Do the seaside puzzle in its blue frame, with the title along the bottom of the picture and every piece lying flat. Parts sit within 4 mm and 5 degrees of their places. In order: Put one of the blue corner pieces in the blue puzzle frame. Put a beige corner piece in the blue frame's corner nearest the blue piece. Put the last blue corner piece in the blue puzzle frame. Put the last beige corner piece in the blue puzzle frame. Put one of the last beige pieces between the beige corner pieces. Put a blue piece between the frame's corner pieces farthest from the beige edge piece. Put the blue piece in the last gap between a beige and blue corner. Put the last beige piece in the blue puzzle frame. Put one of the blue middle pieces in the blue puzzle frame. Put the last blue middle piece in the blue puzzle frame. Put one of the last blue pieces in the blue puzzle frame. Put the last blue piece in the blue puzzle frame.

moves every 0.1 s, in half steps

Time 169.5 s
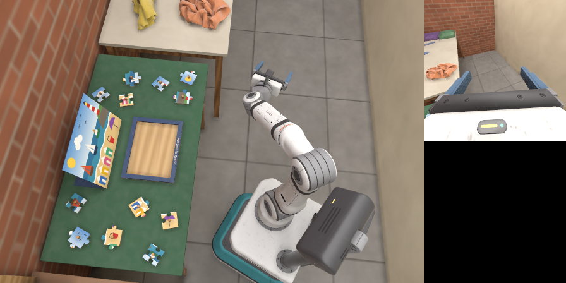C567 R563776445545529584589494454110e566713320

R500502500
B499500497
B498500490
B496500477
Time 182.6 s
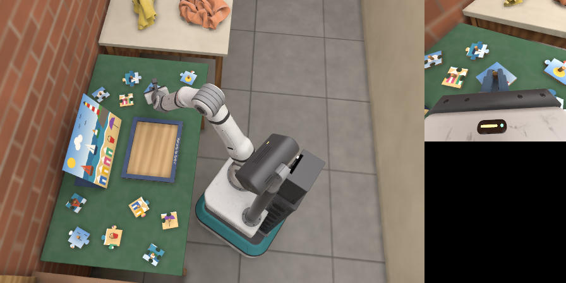C567 R426868476465560572590500544010e497763400

R463502389500470500500
R462504388500470500500
R462506388498472499500
R463512389498472499500
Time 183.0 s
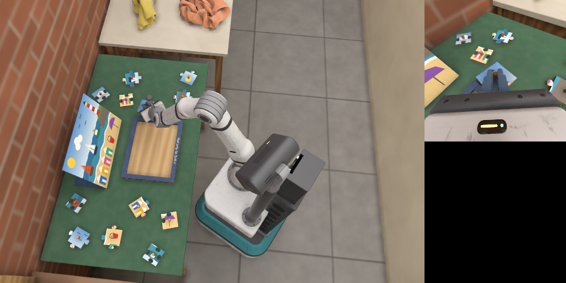C567 R418869452451560563579499561010e499760391

R466528395499472502500
R469544408499476502500
R480552442500484500500
R492546477
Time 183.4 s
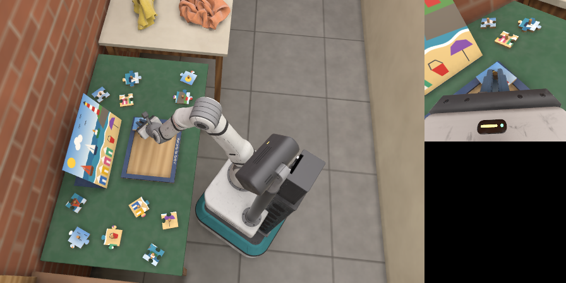C567 R412876433441560555568499573010e494762387

R500530497
hold
hold
hold
hold
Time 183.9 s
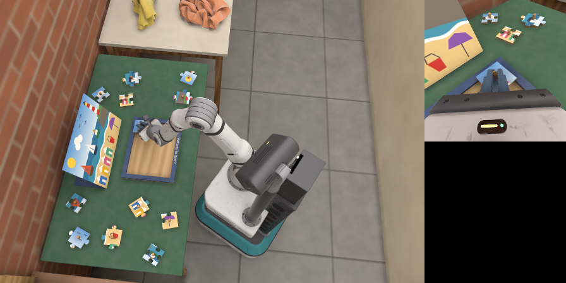C567 R412879433441560554567499574010e491763388

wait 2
R502500501
R504500501500502500500
R508502499502504504500
R511504495504504505500
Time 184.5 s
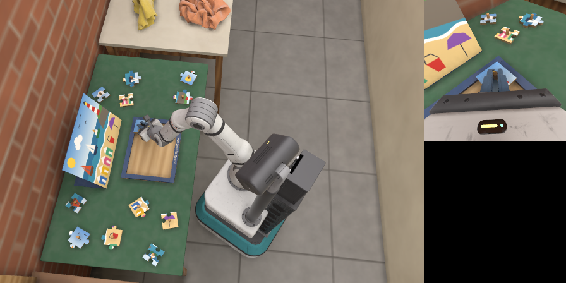C567 R414880433441558556569500573010e491763387

R508504496502504504500
R504508498
R502512501502500501500
R500514500
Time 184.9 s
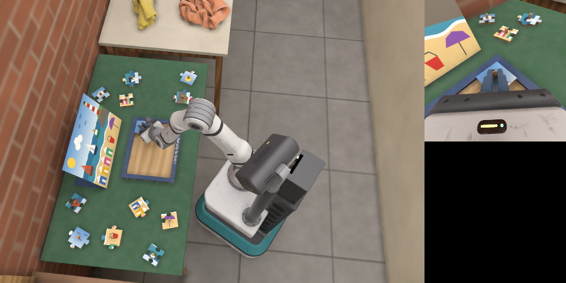C567 R414881433441557557569500572010e489764387

R500512500
R500512500
R500514500
R500514500
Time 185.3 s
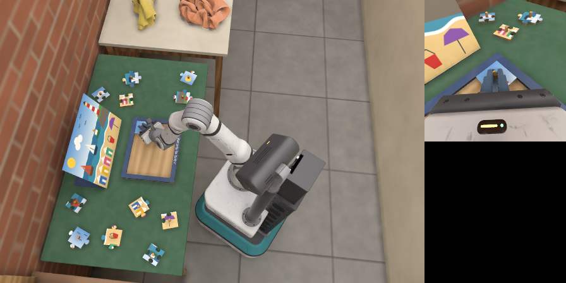C567 R414883433440556558570500572010e487766388

R500502500
hold
hold
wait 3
R500502500500500500524
